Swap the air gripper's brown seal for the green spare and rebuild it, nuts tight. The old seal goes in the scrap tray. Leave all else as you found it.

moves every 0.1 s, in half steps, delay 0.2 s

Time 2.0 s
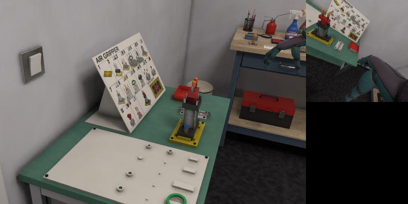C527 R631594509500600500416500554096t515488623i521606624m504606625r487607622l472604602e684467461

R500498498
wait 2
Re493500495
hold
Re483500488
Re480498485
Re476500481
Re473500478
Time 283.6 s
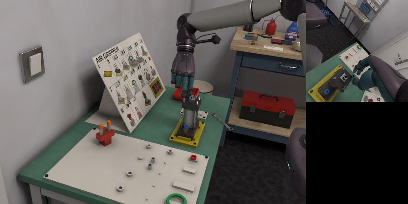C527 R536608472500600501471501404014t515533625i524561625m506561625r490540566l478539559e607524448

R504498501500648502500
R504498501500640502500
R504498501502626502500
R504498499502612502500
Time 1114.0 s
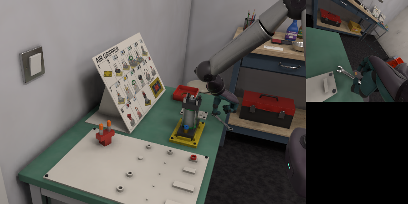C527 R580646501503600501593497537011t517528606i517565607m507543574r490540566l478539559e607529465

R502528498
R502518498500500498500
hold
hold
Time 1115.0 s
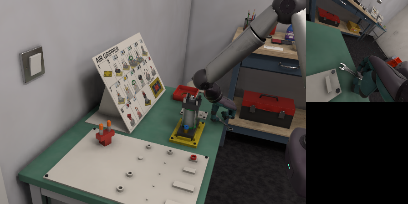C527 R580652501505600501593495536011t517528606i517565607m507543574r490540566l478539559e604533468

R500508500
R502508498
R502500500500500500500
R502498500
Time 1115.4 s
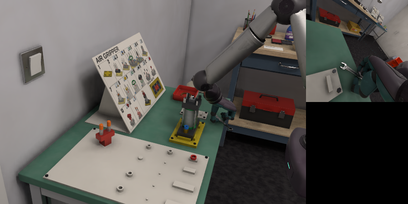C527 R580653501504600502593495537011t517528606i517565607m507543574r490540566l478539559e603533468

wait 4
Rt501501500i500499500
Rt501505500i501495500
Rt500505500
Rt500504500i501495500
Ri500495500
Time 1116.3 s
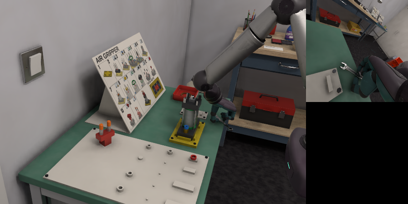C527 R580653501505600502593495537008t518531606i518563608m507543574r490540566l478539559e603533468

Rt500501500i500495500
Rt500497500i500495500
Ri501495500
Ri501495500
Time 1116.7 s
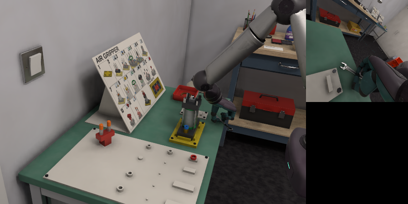C527 R580653501505600502593495537002t518534606i518557608m507543574r490540566l478539559e603533468

Rt500501500i500500499
Rt500504499i500499499m500500498r500500499l501501499
Rt500506498i500498498m500500497r500500497l501501497
R502500498
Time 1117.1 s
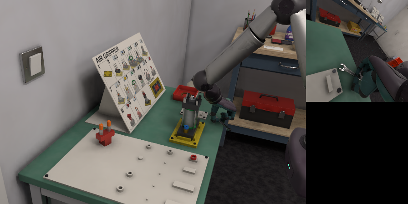C527 R580653501505600502593495537002t517531606i519553607m507543574r490540566l478539559e603533468

R502502498i501496498m500500497r500500497
Rm500500497r500500497l500500498
R502504500m500500497l500500498
Rt500502499m500500497r500500497l500501498
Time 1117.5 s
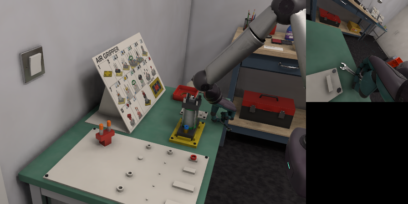C527 R580653501505600502593495537000t518534606i519555608m507543571r490540562l479539556e603533468

hold
R504502501m500500497r500501498l500501498
hold
hold
R502494500m500501498r500501499
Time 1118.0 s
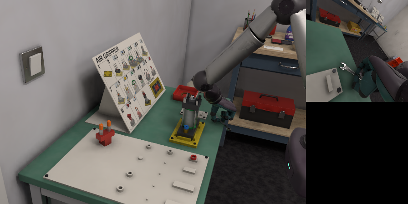C527 R580653501504600502593495537000t518534606i519555608m507543566r490541559l478541553e603533468

R502486500
R502476500
R502464500
R498454502500498500500
R491450505500494500500
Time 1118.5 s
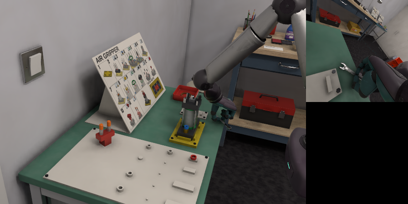C527 R580651501505600502593495537001t518534607i519555608m507544564r490542558l478541552e605532466

R483458508500484500500
R474472511500474500500
R466486516500466500500
R461494517500462500500
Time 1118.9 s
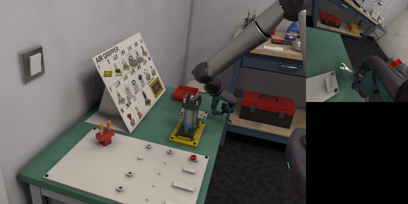C527 R579644502504600502591495541001t518534607i519555608m507544564r490542558l478541552e607529463

R459498519502460500500e496504503
R457498521502460500500
R457498521500460500500
R457498521500460500500
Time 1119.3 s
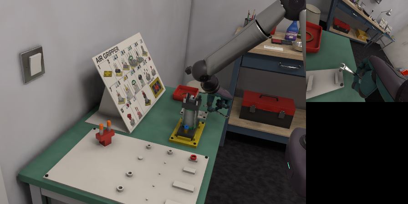C527 R572643505504600503580495559001t518534607i519555608m507544564r490542558l478541552e607529463

R457498521500460500500
R457498521502460502500
R457498519500458502500
R457498519500458502500
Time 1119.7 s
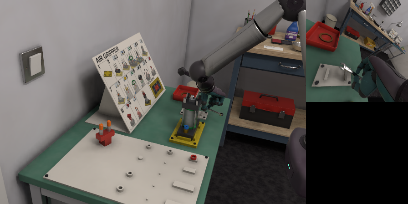C527 R565643508504600503566495575001t518534607i519555608m507544564r490542558l478541552e606530464

R459500519500460500500
R461500519502462500500
R468502516502468500500
R476506511500474500500
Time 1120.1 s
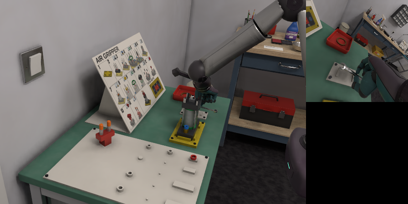C527 R558643512503600504547495588001t518534607i519555608m507544564r490542558l478541552e605530464

R485514506500482502500e496508514
R491520505
R496518503t499502499i501495497
R498512502
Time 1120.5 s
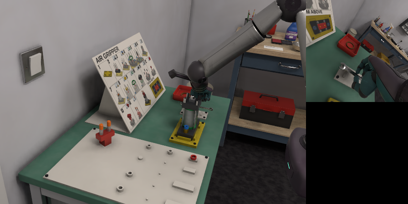C527 R554644514502600504535495594001t518534607i519555608m507544564r490542558l478541552e605531466

hold
hold
hold
hold
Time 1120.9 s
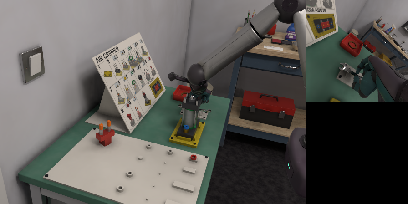C527 R553646514501600505533495594001t518534607i520554608m507544564r490542558l478541552e604532466

hold
R504504502
R505512505500498500500
R505516505
R504516502
hold
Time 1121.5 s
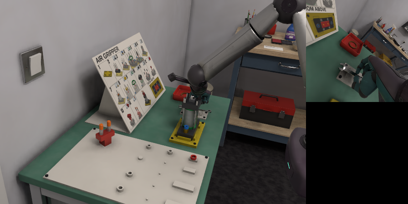C527 R554648514501600505533495594001t518534607i520554608m507544564r490542558l478541552e604532467

hold
hold
hold
Rt499501499i500498499
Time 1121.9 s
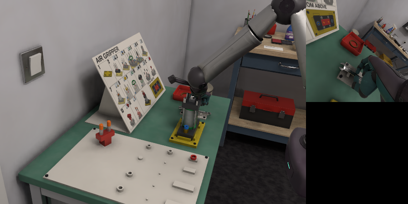C527 R554649515501600505533495594001t518534607i520554608m507544564r490542558l478541552e603533467

Rt500501500i500499500
Rt500498500i500502500
Rt500495500i500505500
Rt500492500i499511499m500500503r500500502l500500502
Rt500497500i499509500m500499506r500499504l500499504
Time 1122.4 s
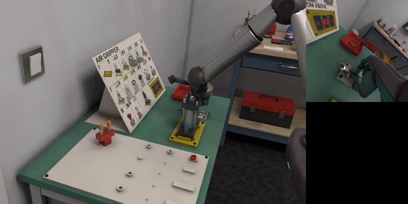C527 R554649515501600505533495594004t518532607i519556608m507544564r490542558l478541552e603533467

Ri499505500m500500506
Ri499501500m499500506r500500504l500500503
Rt500501499m499500504r499500503l500500502
Rm500500503r500500502
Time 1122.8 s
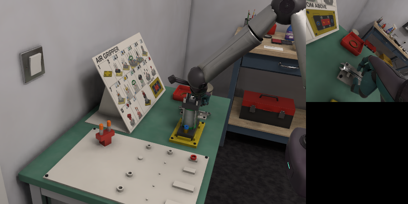C527 R554649515501600505533495594011t518528607i518565608m507544571r490541562l478540556e603533467

Rm500500502r500500502l500500502
Rr500500502
Rl501500501
Rr500499501
hold
R502492500l500499501
R502482500
R502464498
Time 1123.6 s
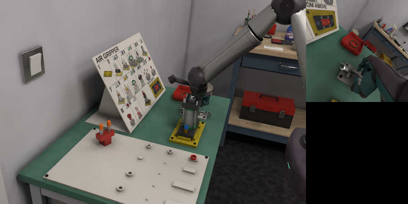C527 R554649515501600505533495594010t518529606i518565608m506544574r490540566l479540559e603533467

R502450498
R502444498
R502450500
R502464498
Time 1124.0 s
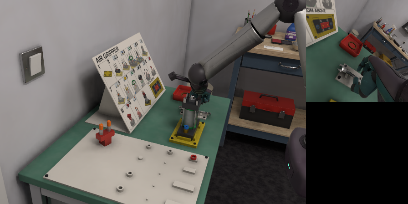C527 R554644515501600505533495594010t518529606i518565608m506544574r490540566l478539560e606530465

hold
hold
R502496500
hold
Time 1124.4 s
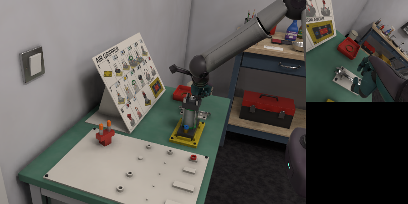C527 R554638514501600505533495594010t518529606i518565608m506544574r490540566l478539560e608528463

hold
R502498500
hold
R502496500
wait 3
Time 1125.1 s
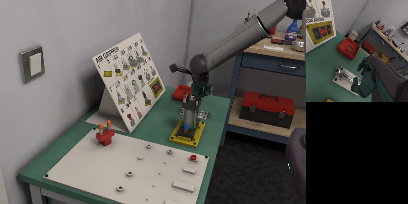C527 R554638515501600505533495594010t518529606i518565608m506544574r490540566l478539560e609528463

hold
Rt500498504i499504506
Rt500487514i497516515
Rt499472518i497531517
Rt501467513i499535509
Rt498471504
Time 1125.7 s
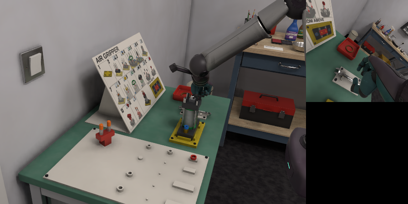C527 R554638515501600505533495594022t518522615i516575619m506544574r490540566l478539560e609528463

Rt498484499i501510498
hold
hold
Ri500501500
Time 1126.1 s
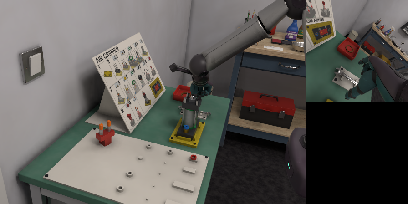C527 R554638515501600505533495594071t516489623i515605624m506544574r490540566l478539560e609528463

hold
R505496495t500509501i500485502
R516490482t500511501i500488502
R531480466498500500500t500514501i500488501
R550470444496500501500t499512500i499490500
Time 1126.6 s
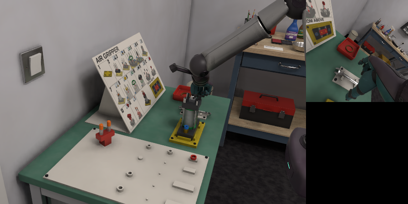C527 R555637514501600505533495594059t516496624i515594626m506544574r490540566l478539560e609528462

R564462426494500501500t499512500i499490500e567458446
R569458406494502501500t499512500i500490500e577456435
R558458393494502501500t500511500i500491500
R536466380t500510500i500490500
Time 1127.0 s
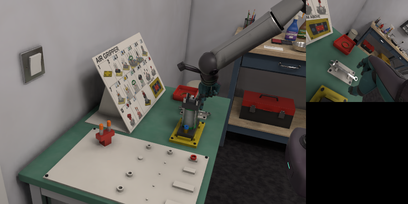C527 R563632503500600502533498594039t515510625i515583626m506544574r490540566l478539560e618521455

R511476370t500509500i500489500
R489486366t500508500i500493500
R475492366t500502500i500495500
R469496365t500503500
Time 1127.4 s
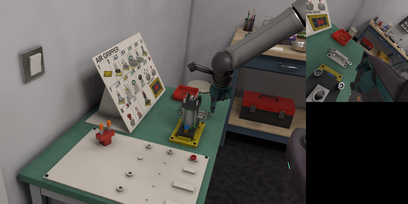C527 R566628483500600501533499594022t515521625i515572626m506544574r490540566l478539560e625518445

R463500366
R457506367e445514503
R450516373e426524509
R443530378e408534510
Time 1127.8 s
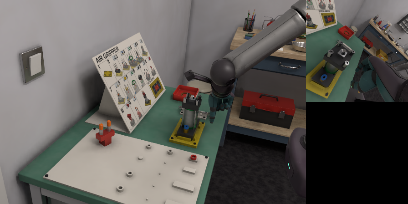C527 R560628462500600501533499594018t515524625i515570626m506544574r490540566l478539560e620519443

R438540387e395542505
R437546395
R441544410
R453538429
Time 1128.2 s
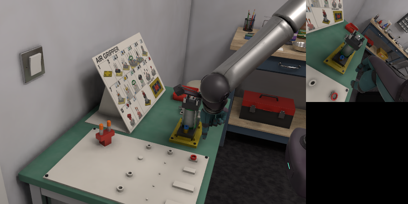C527 R550633444500600501533499594018t515524625i515570626m506544574r490540566l478539560e604525445

R468526450
R483514472
hold
hold
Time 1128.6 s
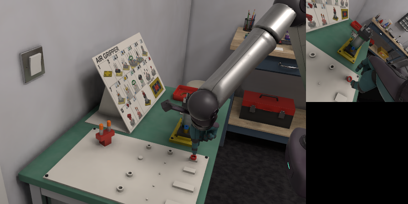C527 R543638434501600501534499594018t515524625i515570626m506544574r490540566l478539560e594530442

hold
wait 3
R502510502
R502522502
R502530502
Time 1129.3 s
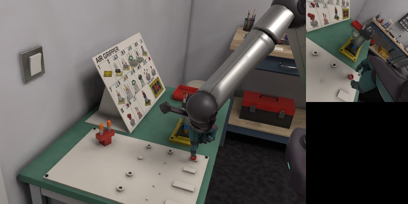C527 R543638433500600500533500594018t515524625i515570626m506544574r490540566l478539560e593530442

R502532502
R502528502
R502524502
R502516502498500502500
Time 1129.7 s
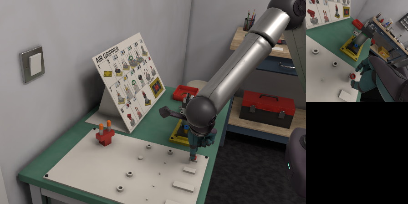C527 R543643434500600500533499594018t515524625i515570626m506544574r490540566l478539560e590533442

hold
hold
R502500500500500500500
hold
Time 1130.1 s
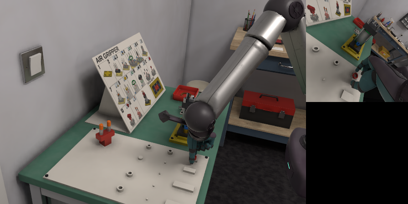C527 R543646434500600500533500594018t515524625i515570626m506544574r490540566l478539560e589533442

hold
Rt500505500i500493500
hold
Rt500506500i500492500
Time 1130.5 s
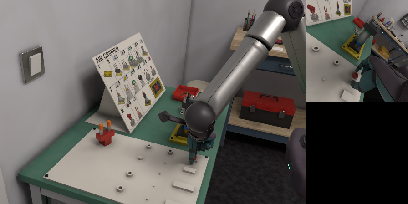C527 R543646434500600500533500594018t515524625i515570626m506544574r490540566l478539560e589533442

Rt500505500i501492500
Rt500505500i501492500
Rt501502499i501495498
Rt501507498i501492497m500500499r500500498l501500498
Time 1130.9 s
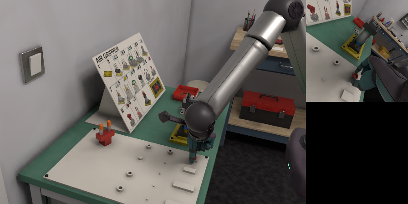C527 R543646434500600500533500594008t515530625i515561627m506544574r490540566l478539560e589533442

Rt501509497m500500497r500500497
Rt501511498i501492498l501500497
Rm500500497r500500497l501500497
Rt500508498i501493498m500500497r500500497
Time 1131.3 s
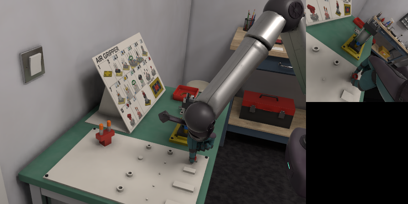C527 R543646434500600500533500594007t515530624i516560626m506544572r490540564l479539558e589533442

Rt500505498i501494498m500500497r500500497l500500498
Rm500500497r500501498l500501499
hold
Rt501506499
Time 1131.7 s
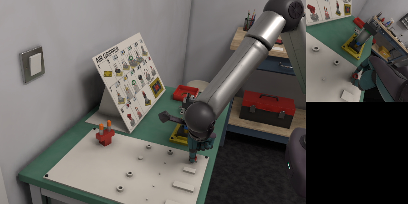C527 R543646434500600500533500594007t515530624i516560626m506544569r490540561l479539555e589533442

R502496502e499502508
R502488502
R504474502
R503452506
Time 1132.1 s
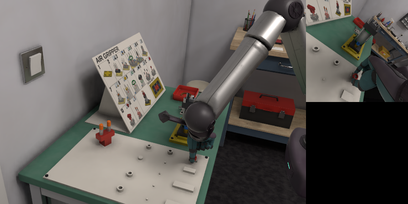C527 R543646434500600500533500594007t515530625i516560626m506544568r490541560l479540555e589533443

R504430515
R504410535
R503396559
R504388575e585458515
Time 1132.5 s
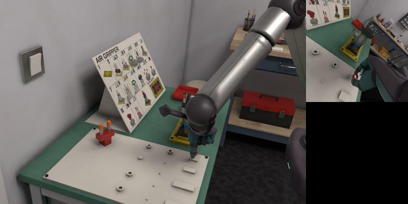C527 R543638435500600500533500594007t515530625i516560626m506544568r490541560l479540555e595529443

R505386585
R507388590
R506392592
R504410595
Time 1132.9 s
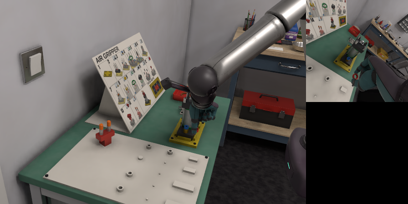C527 R543621446500600500533500594007t515530625i516560626m506544568r490541560l479540555e609522445

R504434597
R503460601
R503480601
R503492589
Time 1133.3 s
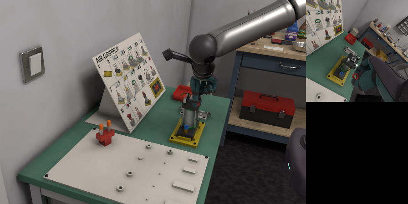C527 R543607461500600499533501594007t515530625i516560626m506544568r490541560l479540555e617520445

R503498571t502507499i501495499
R502500545
R503500525
hold
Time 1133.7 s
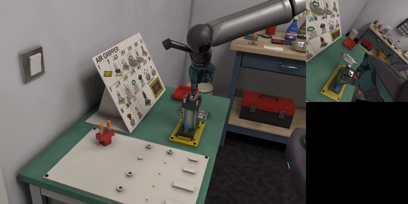C527 R543606475500600499533500594007t515530625i516560626m506544568r490541560l479540555e618520447

hold
hold
hold
hold
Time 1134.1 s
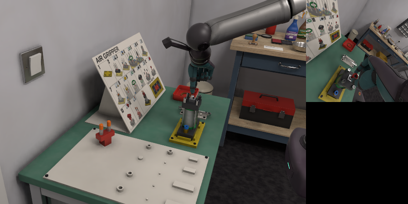C527 R543606477500600500533500594007t516531625i516561626m506544568r490541560l479540555e618520447

R502510500500500502500
R502520500498500504500
R502526500
R504524501
R502520500500500502500e496502512
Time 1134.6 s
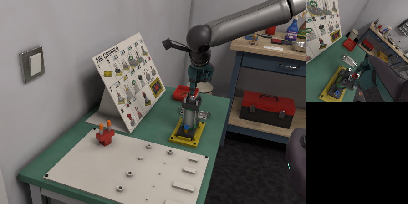C527 R543608477499600499533501594007t516531625i516561626m506544568r490541560l479540555e618520447

R502516500
R502516500
R502514500
R504510501
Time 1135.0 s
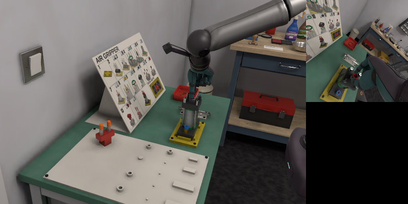C527 R543611477498600499533502594007t516531625i516561626m506544568r490541560l479540555e617520448

hold
R502502500
R502500500
hold
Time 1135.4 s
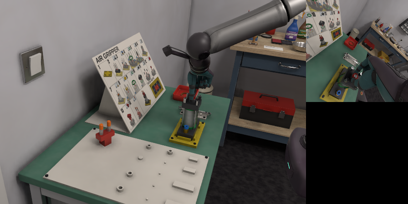C527 R543613477498600499533502594007t516531625i516561626m506544568r490541560l479540555e616520449

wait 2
Rt500503499i500497499
Rt499500500i500499500
Rt500498500i500502500
Rt500496500i500504500
Rt500491499i499511499m500500502r500500501l500500501
Rt500493499i499509499r500500502l500500502
